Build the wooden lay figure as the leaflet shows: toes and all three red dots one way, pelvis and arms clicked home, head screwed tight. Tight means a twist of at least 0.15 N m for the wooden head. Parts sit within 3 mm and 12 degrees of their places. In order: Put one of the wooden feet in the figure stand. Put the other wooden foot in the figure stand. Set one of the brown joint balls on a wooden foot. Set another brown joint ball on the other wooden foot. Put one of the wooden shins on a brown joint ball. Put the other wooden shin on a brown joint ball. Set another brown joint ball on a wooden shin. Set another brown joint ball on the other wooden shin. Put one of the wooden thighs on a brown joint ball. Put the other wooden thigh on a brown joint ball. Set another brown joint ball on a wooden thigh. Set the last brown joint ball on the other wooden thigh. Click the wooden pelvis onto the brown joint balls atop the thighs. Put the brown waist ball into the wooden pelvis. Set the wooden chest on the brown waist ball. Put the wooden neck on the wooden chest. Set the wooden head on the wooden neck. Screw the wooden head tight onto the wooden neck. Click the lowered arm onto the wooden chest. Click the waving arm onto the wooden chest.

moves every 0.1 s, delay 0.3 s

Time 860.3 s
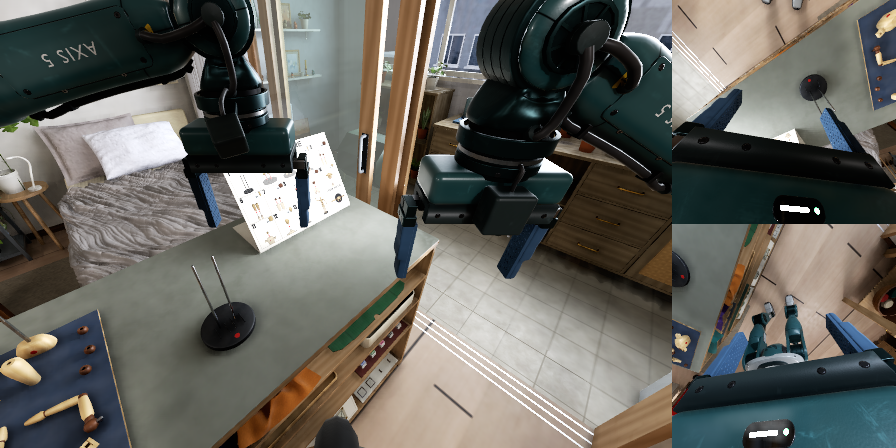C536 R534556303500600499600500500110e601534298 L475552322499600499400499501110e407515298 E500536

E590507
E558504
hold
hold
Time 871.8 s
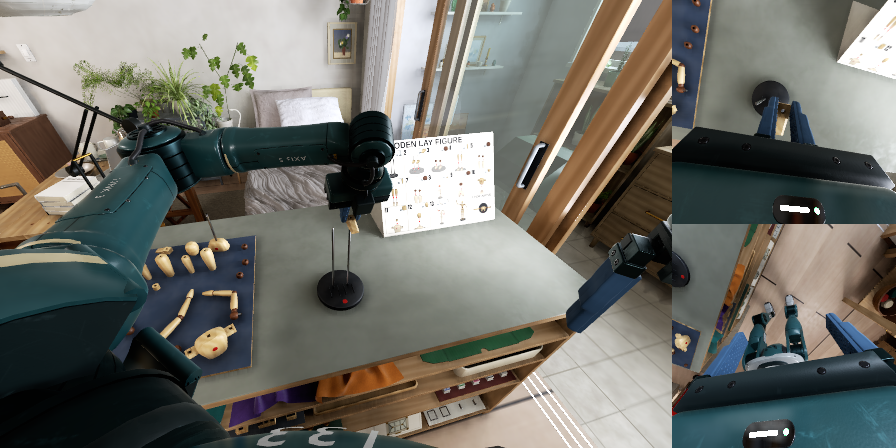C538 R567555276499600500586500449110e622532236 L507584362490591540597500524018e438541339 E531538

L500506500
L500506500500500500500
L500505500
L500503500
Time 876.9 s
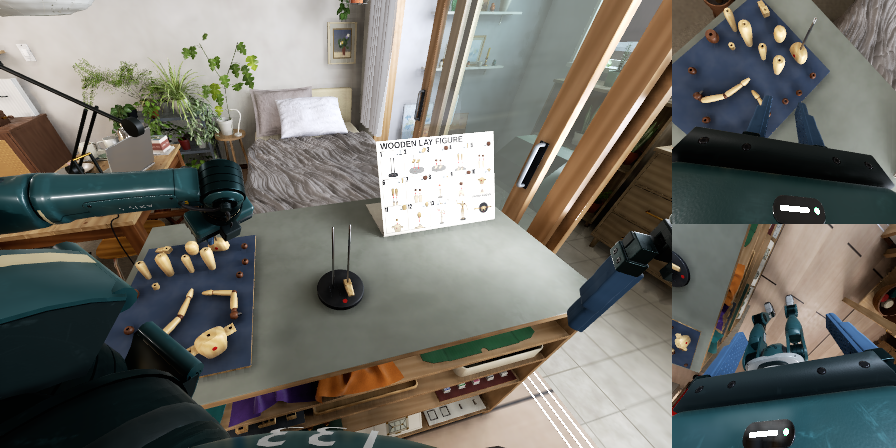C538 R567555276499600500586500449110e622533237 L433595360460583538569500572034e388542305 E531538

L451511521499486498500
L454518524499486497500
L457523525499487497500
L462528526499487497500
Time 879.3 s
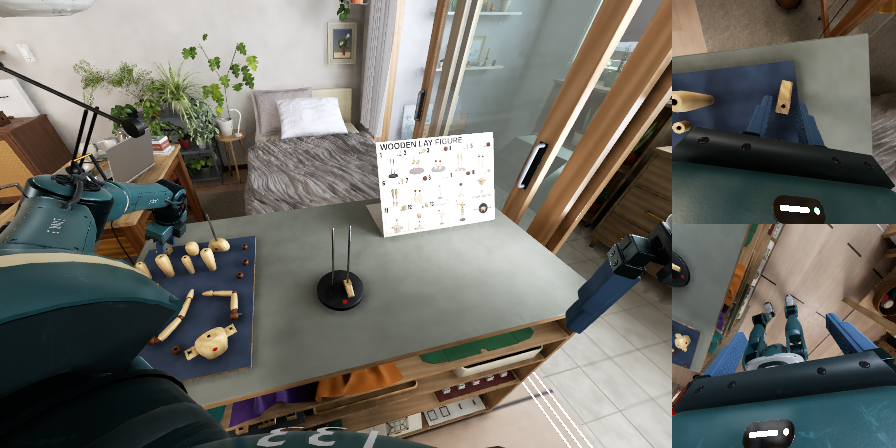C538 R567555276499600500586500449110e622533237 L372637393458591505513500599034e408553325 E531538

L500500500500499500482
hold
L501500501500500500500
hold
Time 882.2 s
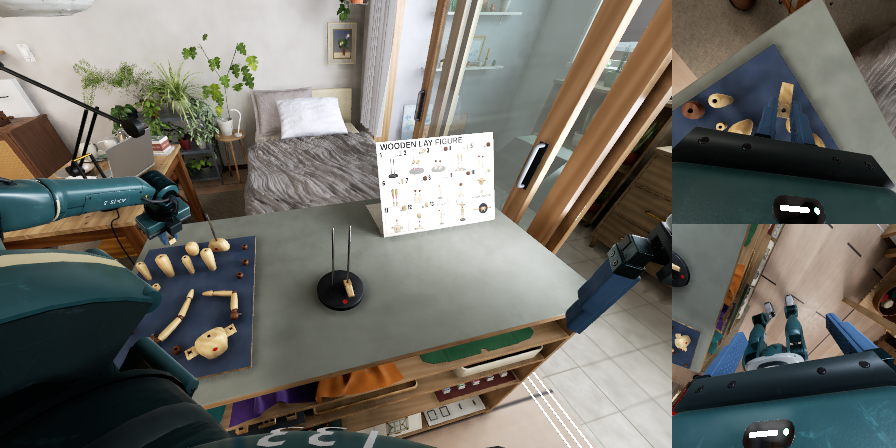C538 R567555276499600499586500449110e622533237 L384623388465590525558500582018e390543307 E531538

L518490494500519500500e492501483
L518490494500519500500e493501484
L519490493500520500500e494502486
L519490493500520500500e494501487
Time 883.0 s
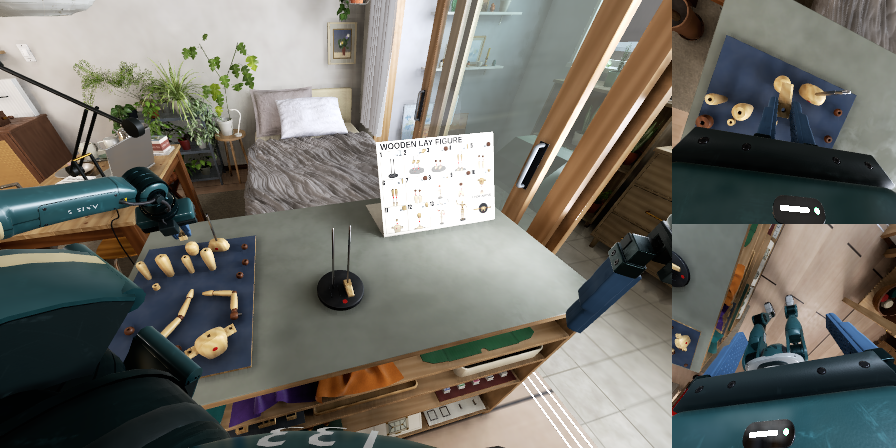C538 R567555276499600500586500449110e622533237 L399614382484590540593501536018e382542293 E531538

L520491493500520500500
L519490494500520500500
L520491494500520500500
L521491494500520500500
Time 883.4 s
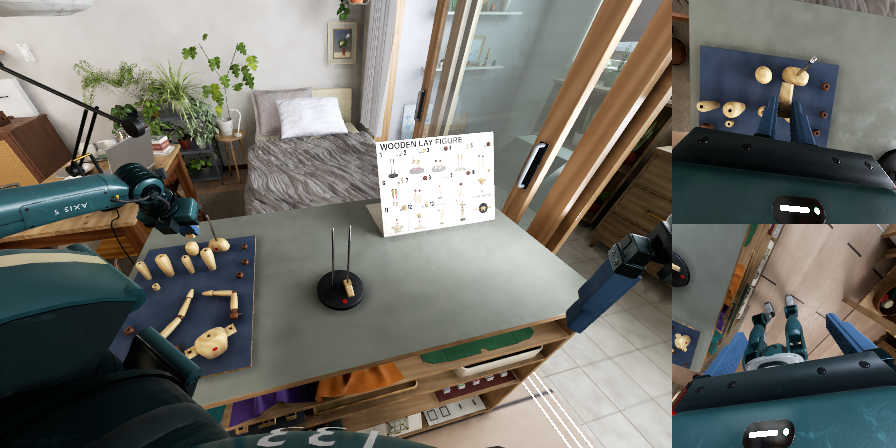C538 R567555276499600499586500449110e622533237 L408610380496591542600500507018e381542289 E531538

L520491493499520500500
L520491494499519500500e500504498
L520491494500519500500
L521492494500520500500
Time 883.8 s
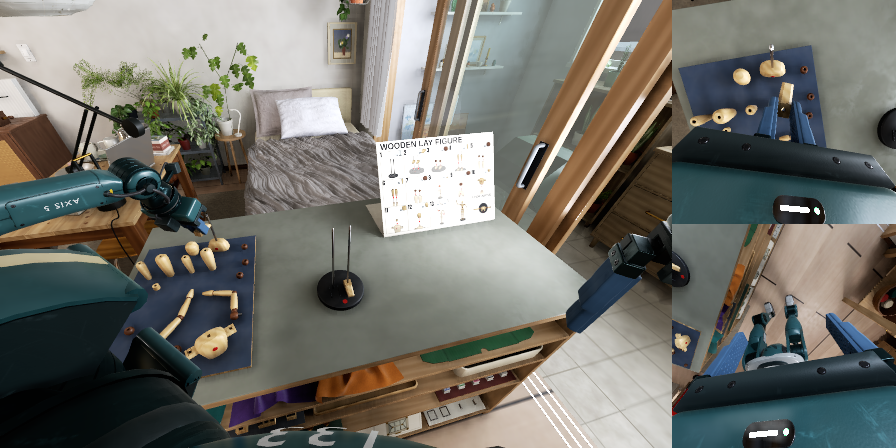C538 R567555276499600499586500449110e622533237 L416606377509590542597501478018e380542287 E531538

L520492494500520500500
L520492494500520500500
L519493495500518500500
L513495497500512500500
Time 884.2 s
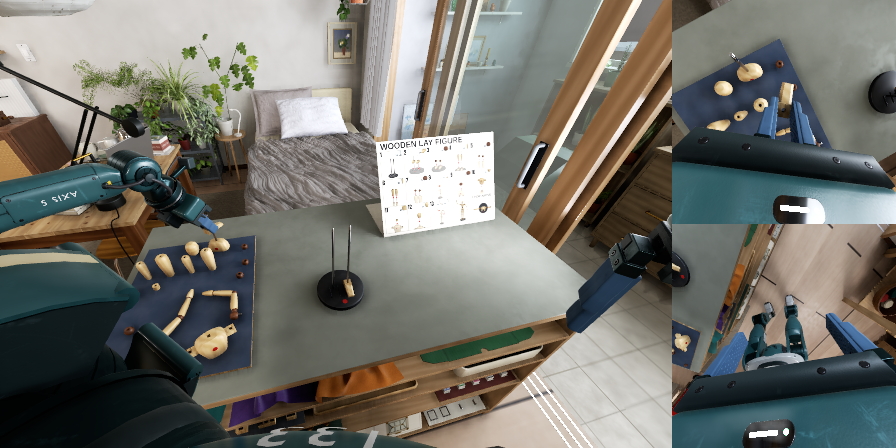C538 R567555276499600500586500449110e622533237 L425602374520591537587501451018e380543287 E531538

hold
hold
hold
L508497497499508500500
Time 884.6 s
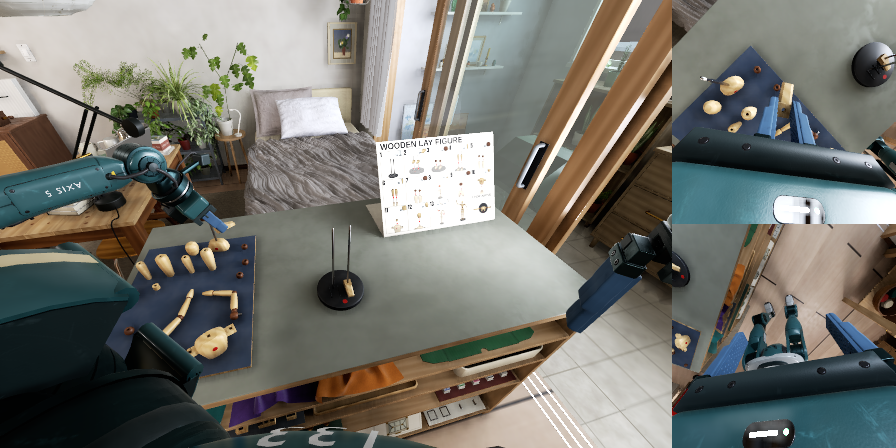C538 R567555276499600500586500449110e622533237 L432599372529591531572501431018e381542289 E531538

L517494495499516500500
L521492495500520500500
L520492495500520500500
L520493494500520500500
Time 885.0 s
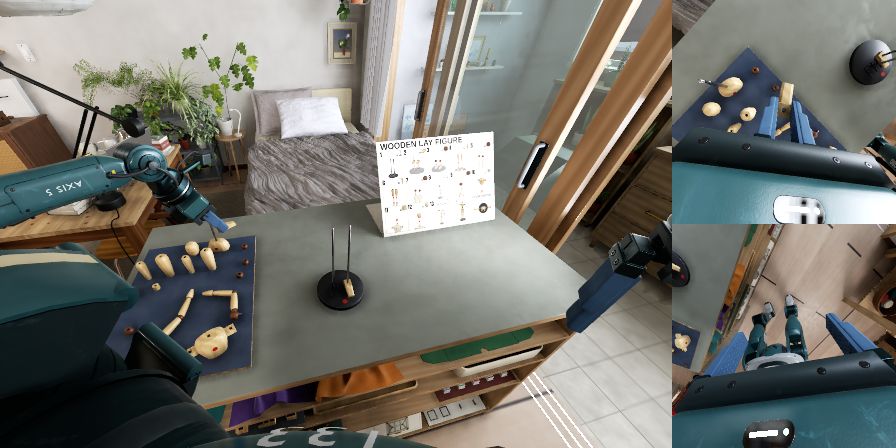C538 R567555276499600500586500449110e622533237 L434598372530591529569500428018e381542290 E531538

L521493494500520500500
L521493495500520500500
L520493495500520500500
L520493495500519500500
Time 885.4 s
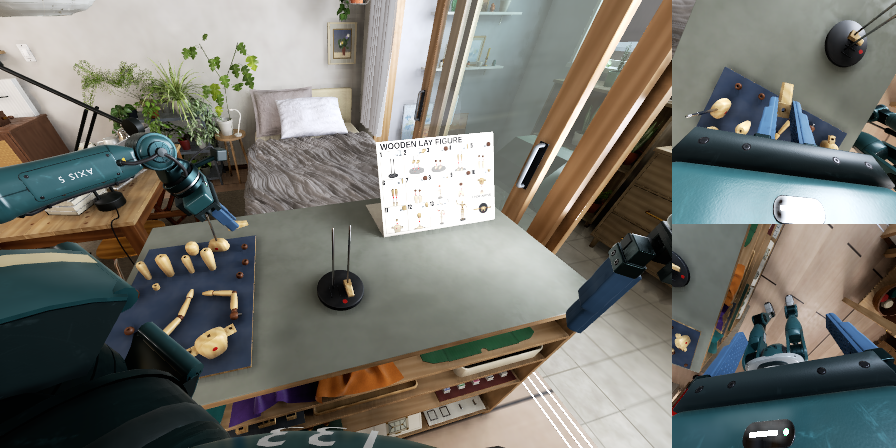C538 R567555276499600500586500449110e622533237 L442595369537591519545500411018e383542294 E531538

L520493495500519500500
L520493496500520500500
L520494496500520500500
L521494496500520500500
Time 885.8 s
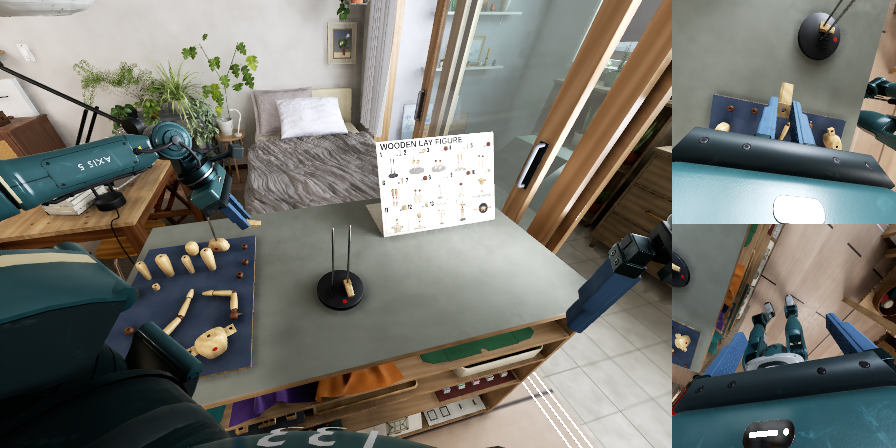C538 R567555276499600500586500449110e622533237 L451592367541591508517501402018e386541300 E531538

L520494496500520500500
L520494496500519500500
L520494496500519500500
L520494497500520500500
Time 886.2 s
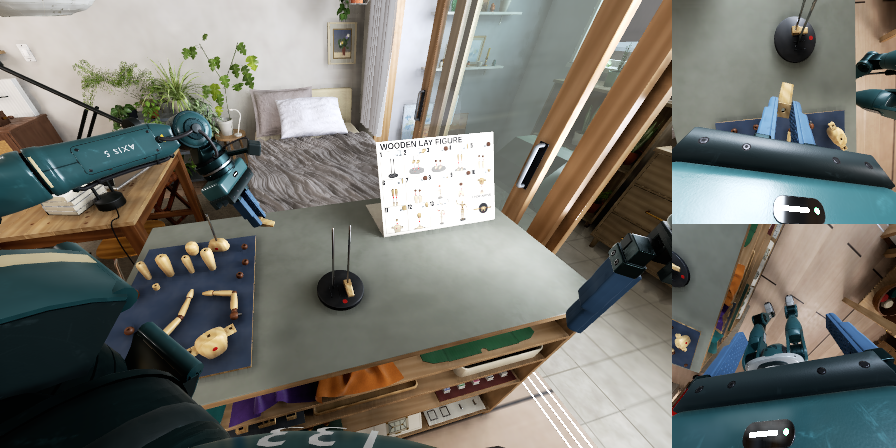C538 R567555276499600500586500449110e622533237 L459589365542591496488501401018e391541308 E531538

Re500501500 L520495497500520500500e518494520
L520495497500520500500
L519494498500519500500
L519495497500520501500
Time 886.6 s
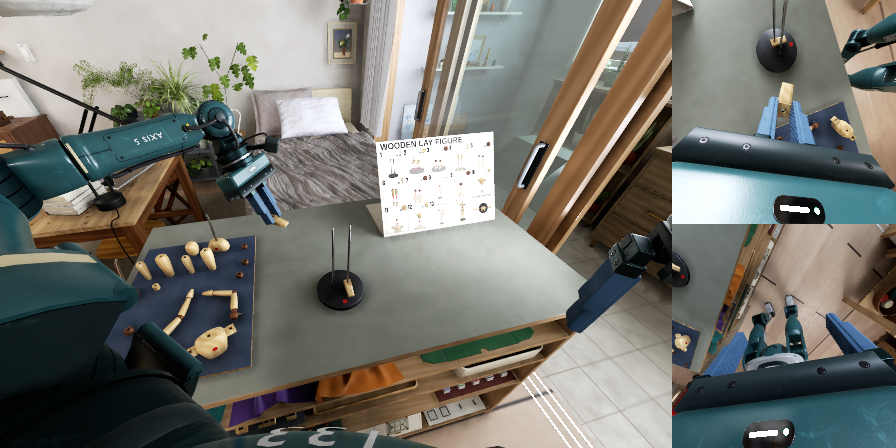C538 R567555276499600500586500449110e622533237 L468586364539591484460501409018e397540316 E531538

L519495498500520501500
L520495498500520500500
L520495498500519500500
L520496499500519500500
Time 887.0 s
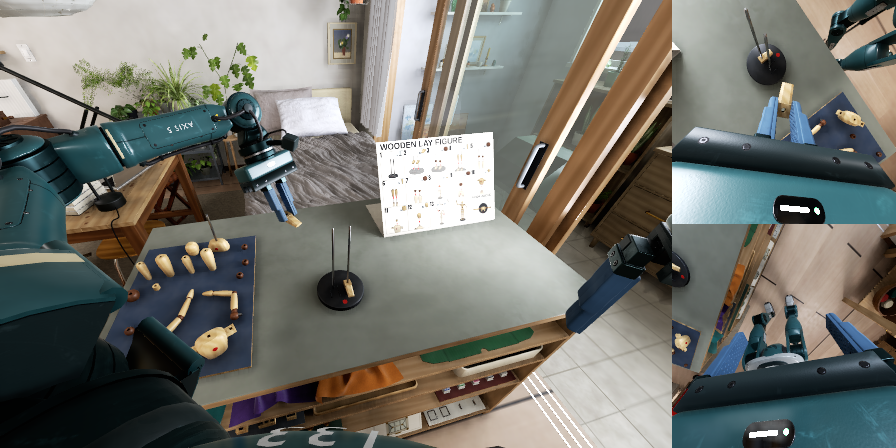C538 R567555276499600500586500449110e622533237 L476584363532591473435501424018e405538324 E531538

L519496499500520500500
L519496499500520500500e527494513
L519497500500519500500e528492512
L516502500500516500500e523497509
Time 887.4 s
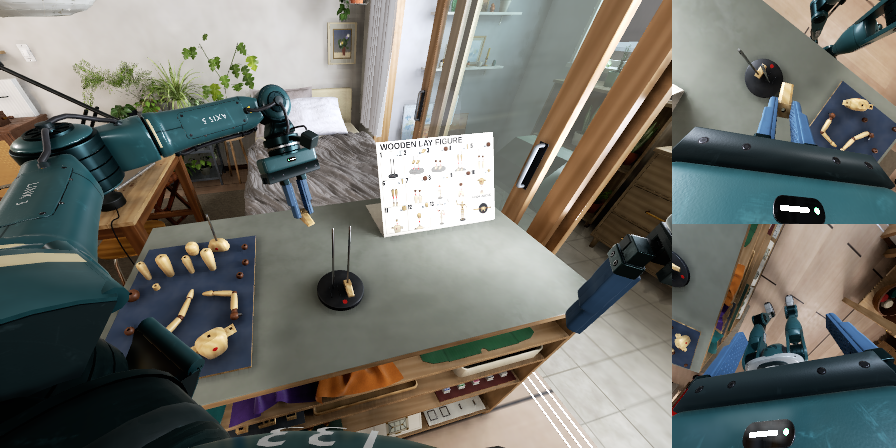C538 R567555276499600500586500449110e622533237 L484582362523591465416501446018e416537331 E531538

L512507500500512500500
L506507500500506500500
hold
hold
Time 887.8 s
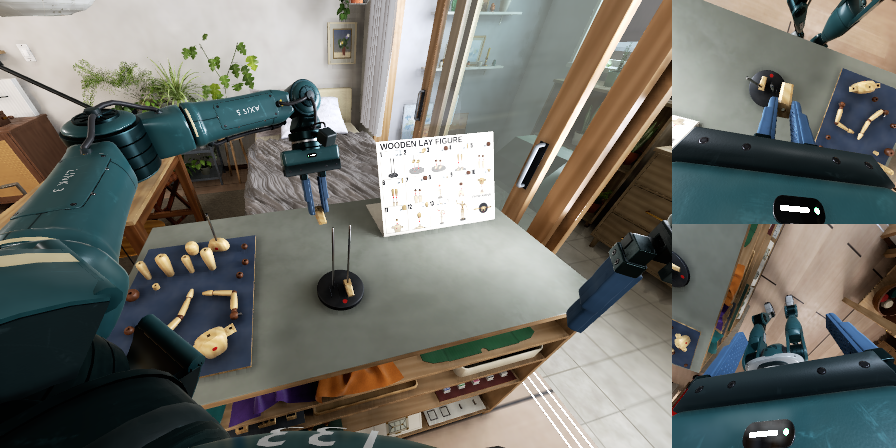C538 R567555276499600500586500449110e622533237 L492581362513591460404501471018e427535336 E531538

hold
L501500500
L503500498
L504501497500501500500
L504501496
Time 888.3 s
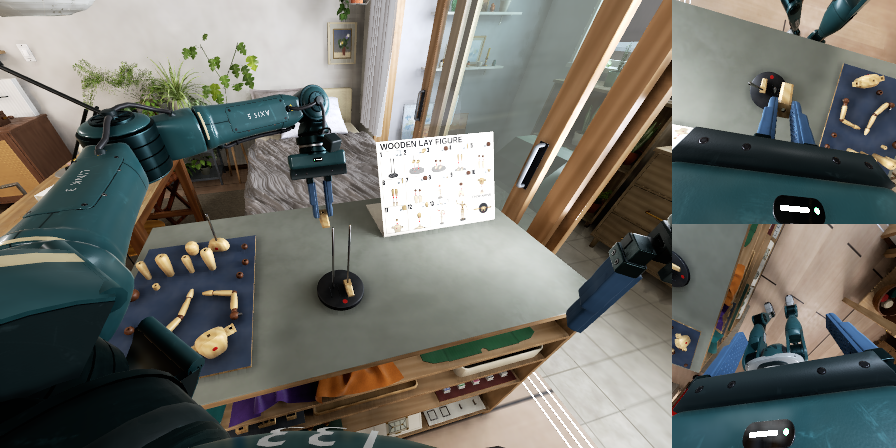C538 R567555276499600500586500449110e622533237 L493583362511591459403501476018e429535337 E531538

L504501496
L504501496
L503501496
L503501496
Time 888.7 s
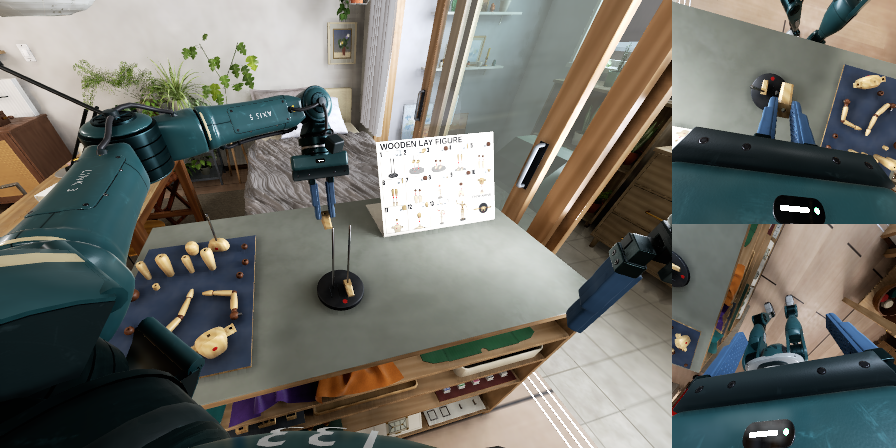C538 R567555276499600500586500449110e622533237 L495583361510591459403501477018e430536337 E531538

L504501496
L504501496
L504501496
L504501496
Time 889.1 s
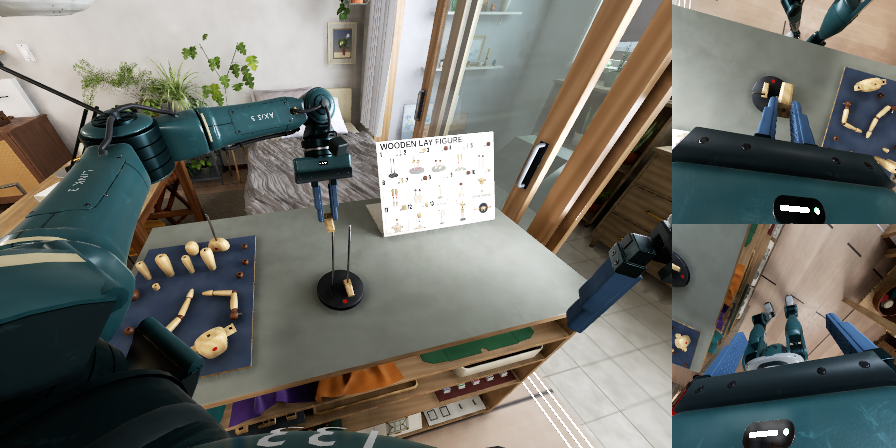C538 R567555276499600500586500449110e622533237 L496584359510591459403501477018e430536337 E531538

L504501497
L503502497
L502504498
L501505499
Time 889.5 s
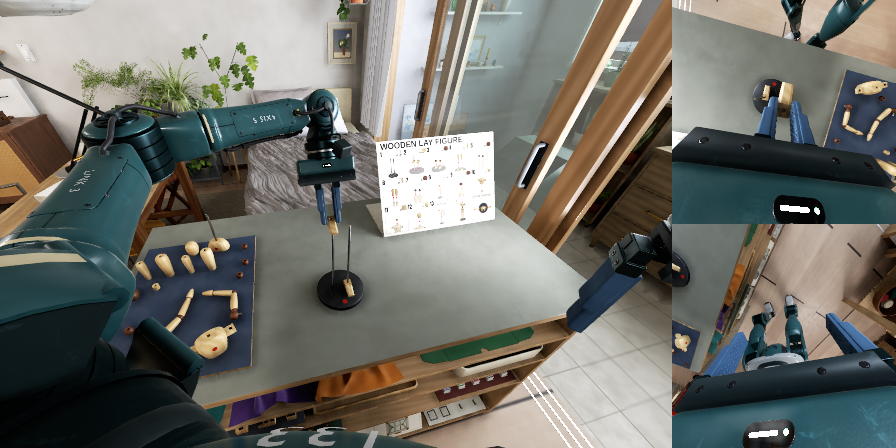C538 R567555276499600500586500449110e622533237 L498584357510591459403501477018e430536337 E531538

L500505500
L500505500
L500505500
L500505500
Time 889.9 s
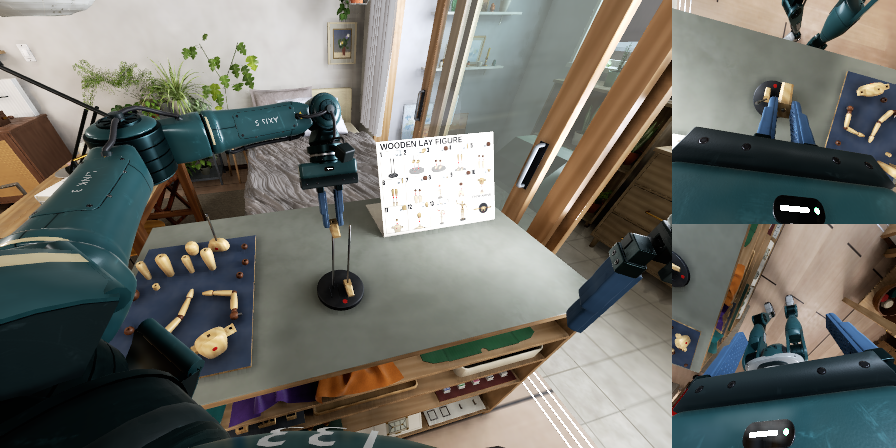C538 R567555276499600500586500449110e622533237 L499585357510591459403501477018e431536337 E531538

L500504500
hold
L500501500
hold
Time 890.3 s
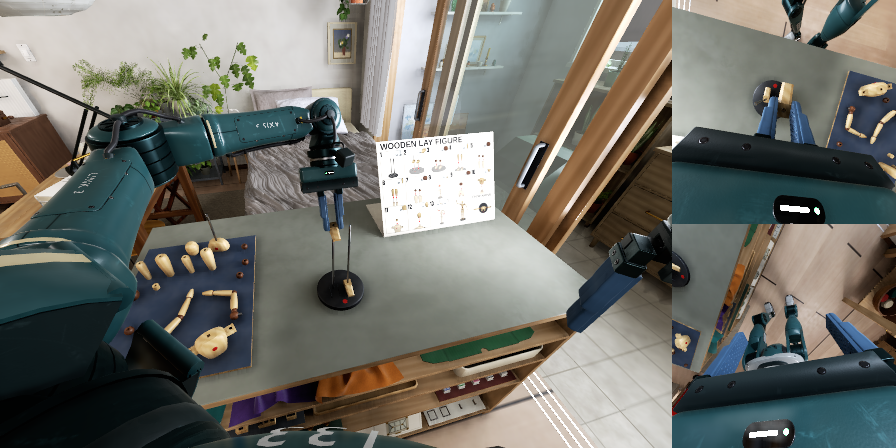C538 R567555276499600500586500449110e622533237 L499588357510591459403501477018e431537337 E531538

hold
L500509500497500499500
L500519500494500498500
L500527500490500498500
L500531500486500497500
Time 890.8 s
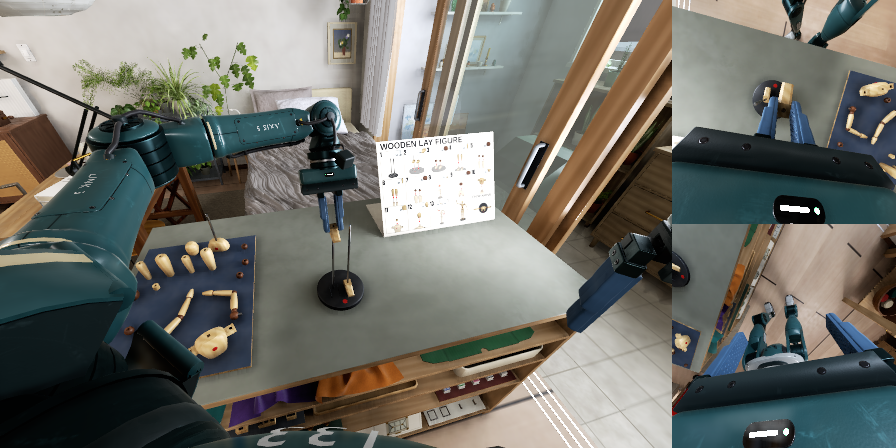C538 R567555276499600500586500449110e622533237 L499588357510591459403501477018e431538337 E531538

L499533500484500496500
L499534500484500496500
L500536500488500497500
L500539500492500498500
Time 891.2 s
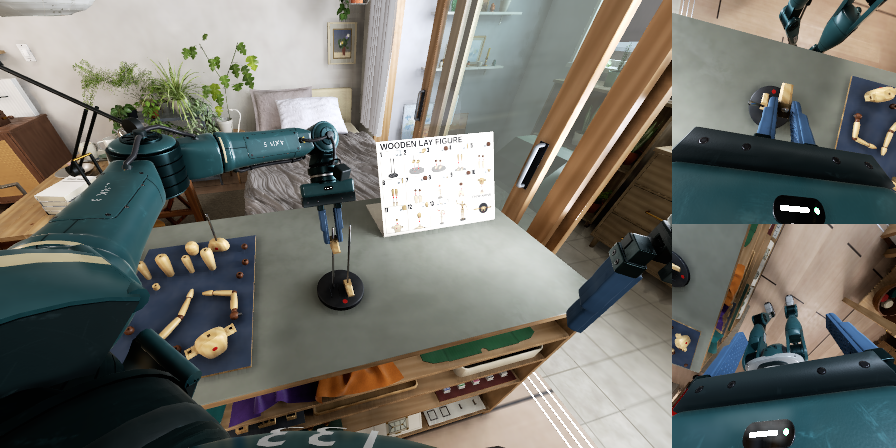C538 R567555276499600500586500449110e622533237 L499598357513584447403501477018e434544338 E531538

L500541500498500500500
L500542500502500501500e513515499
L500540500
L500536500
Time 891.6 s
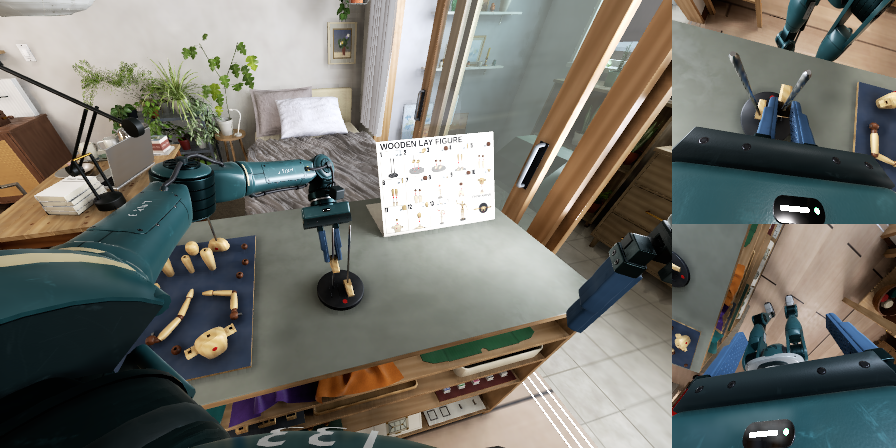C538 R567555276499600500586500449110e622533237 L499614357517572432403501477018e442554339 E531538

L500528500
L500519500
L499510500
L500504500500500500507
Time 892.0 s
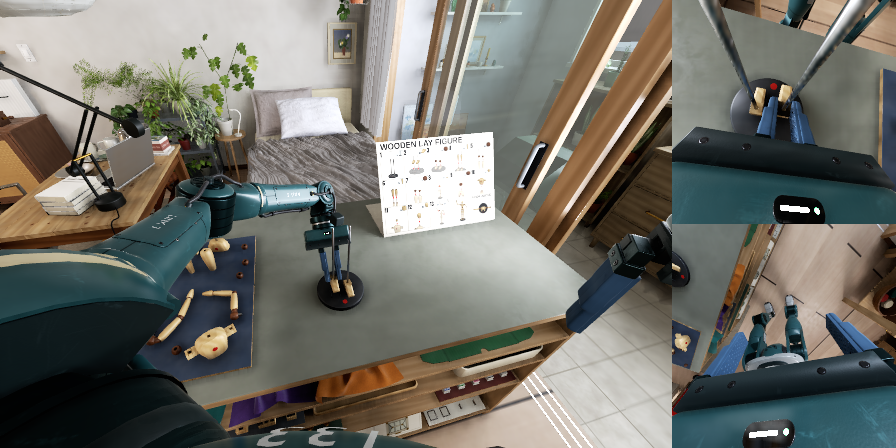C538 R567555276499600500586500449110e622533237 L499631357517573433403501477018e448562338 E531538

hold
hold
hold
L499500500
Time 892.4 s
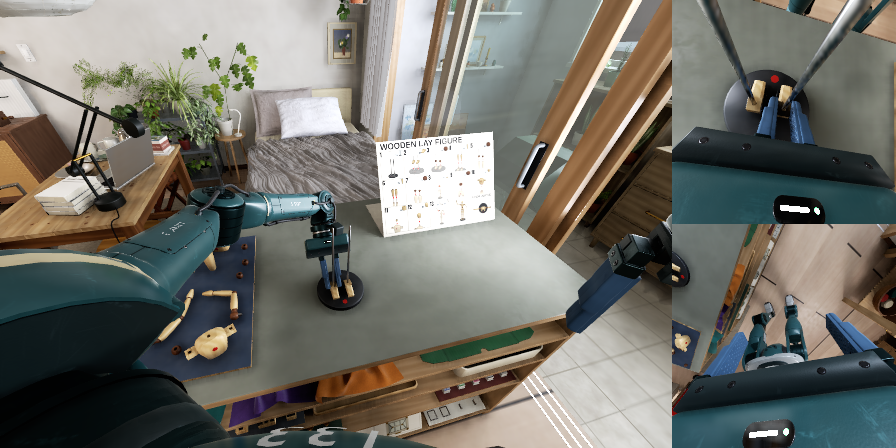C538 R567555276499600500586500449110e622533237 L499636357517573433403501477019e451565337 E531538

hold
hold
L497492508
L494484515501499502510
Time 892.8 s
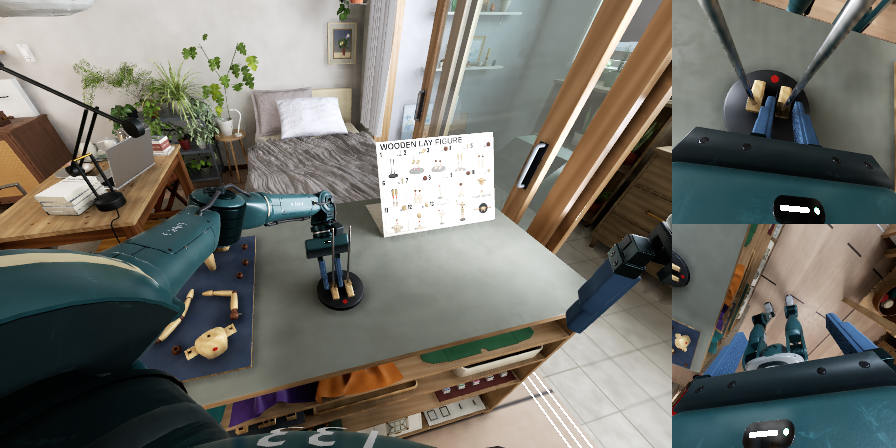C538 R567555276499600500586500449110e622533237 L499636357517573433403501477025e451565337 E531538

L486481517501494510500
L477484514501489519500
L472489510502484525500
L471495505503481527500
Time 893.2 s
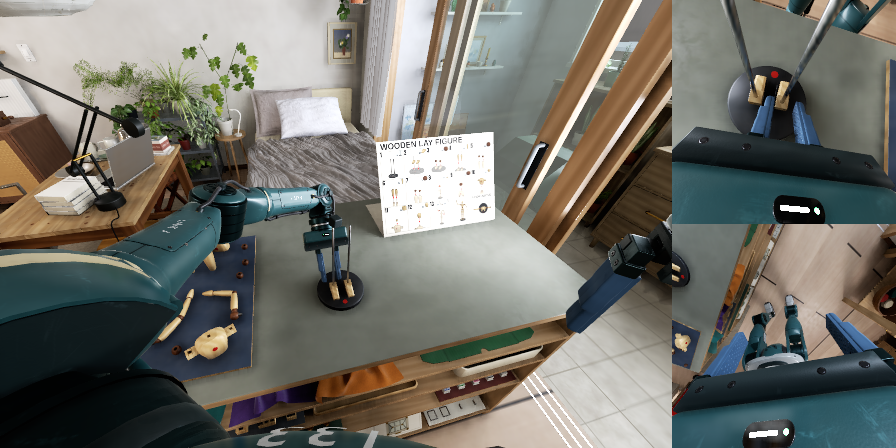C538 R567555276499600500586500449110e622533237 L497632361516574434403499475032e451563338 E531538

L470497504505479527500
L471496504507479527500
L471494505508479526500
L472494505510478525500e481482499
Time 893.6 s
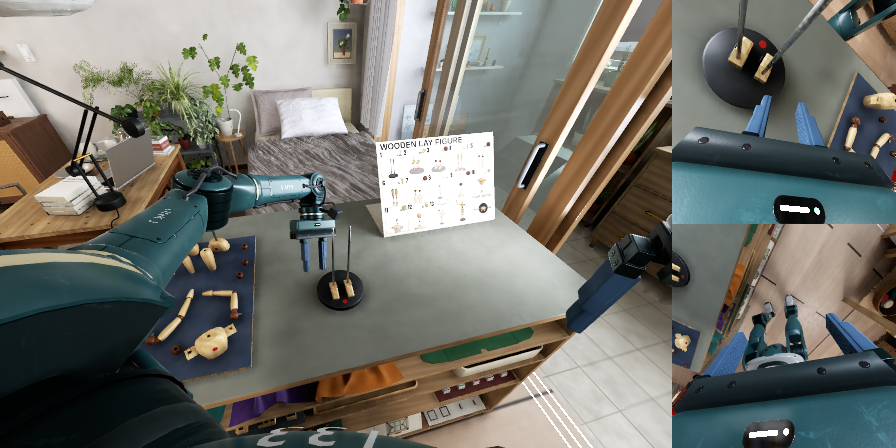C538 R567555276499600500586500449110e622533237 L485628364503579439419467452035e447557339 E531538

L473494506512477523500e480482498
L473495506513477522500e481485497
L474496507514476521500e484486497
L475498508515475520500
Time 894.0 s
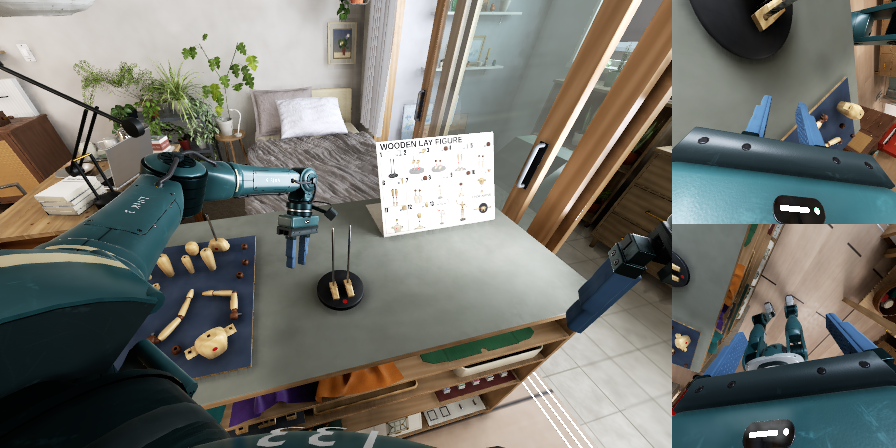C538 R567555276499600499586500449110e622533237 L473625366490585449454451426035e438550339 E531538

L477498509517475518500
L477499509518476517500
L478500509519475515500
L479501509520475514500
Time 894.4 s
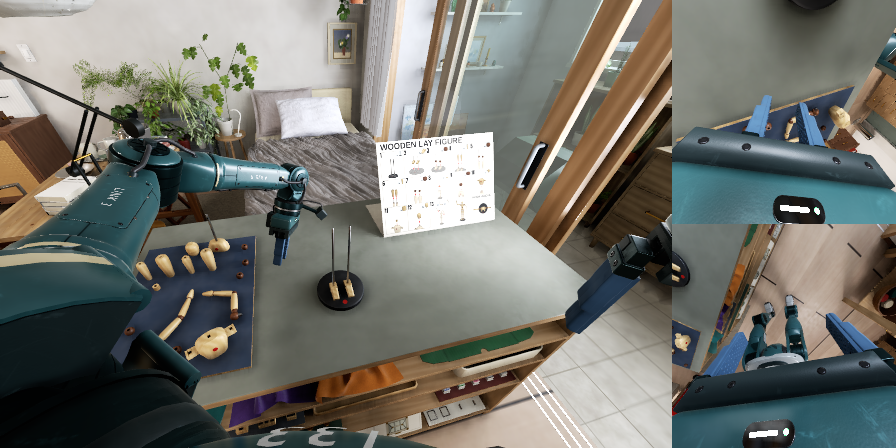C538 R567555276499600500586500449110e622533237 L462625369479590462499461408035e431545337 E531538

L479501509521475512500
L480501510522475511500
L481502511522475509500
L482502511523475507500
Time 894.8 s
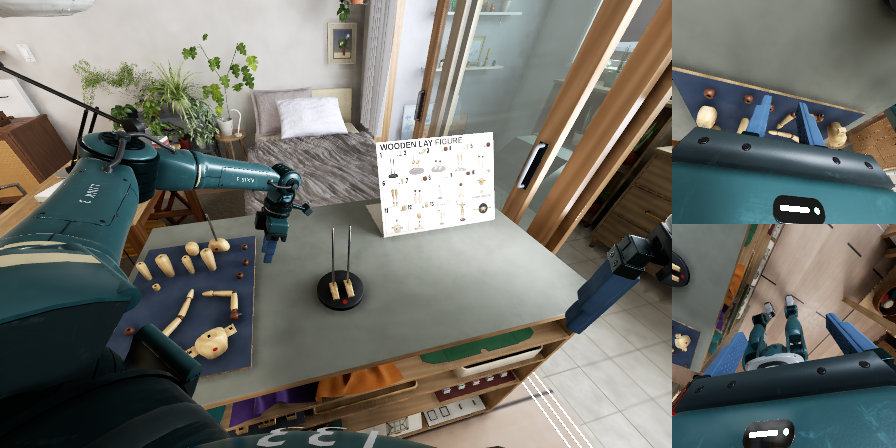C538 R567555276499600499586500449110e622533237 L453625373469593479538492408035e424542335 E531538

L483502511524475505500
L484502511525475504500
L485502511525476502500
L486502511526477500500
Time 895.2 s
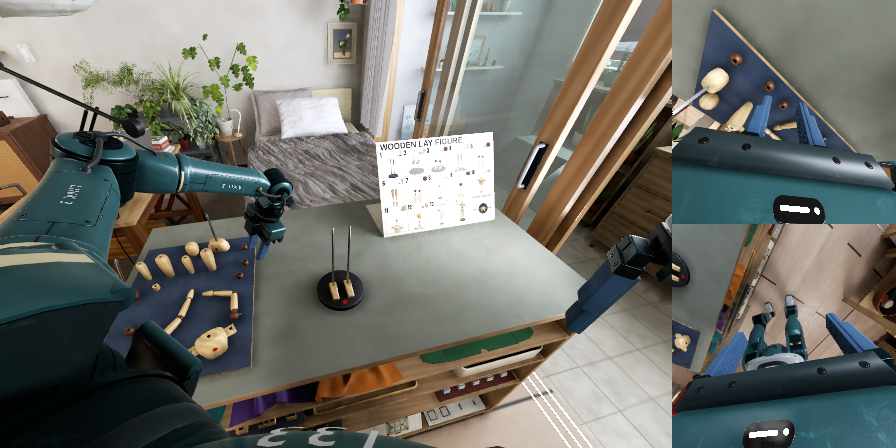C538 R567555276499600499586500449110e622533237 L445625378462592498567526431035e418541332 E531538

L487502511526478498500
L489502511527478495500
L491502511527479493500
L492502510527479491500
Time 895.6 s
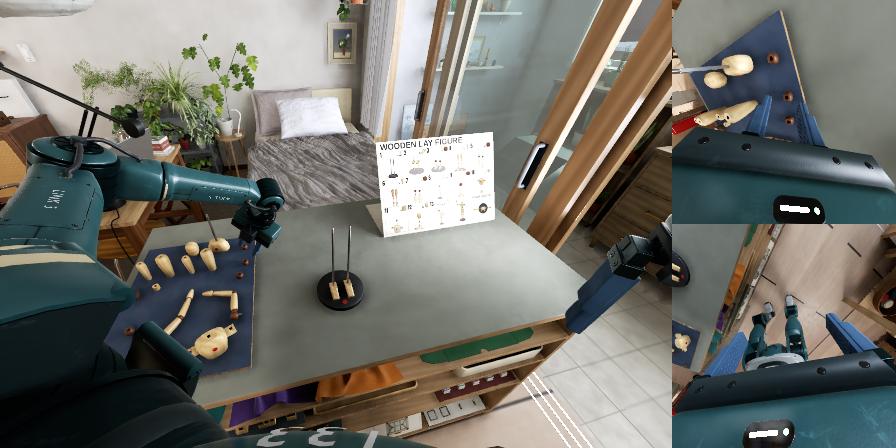C538 R567555276499600500586500449110e622533237 L438626382457588518584547472035e413541330 E531538

L494502510527480489500
L496502509527482487500
L497503509526483484500
L498505509524485482500
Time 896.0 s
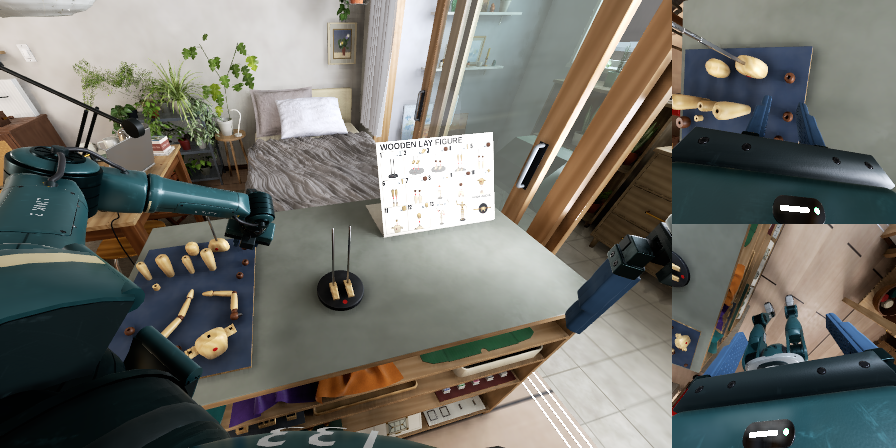C538 R567555276499600500586500449110e622533237 L435627387457582538590539517035e408543326 E531538

L497509511517490486500
L495513512509495492500
L496509509504498497500
hold
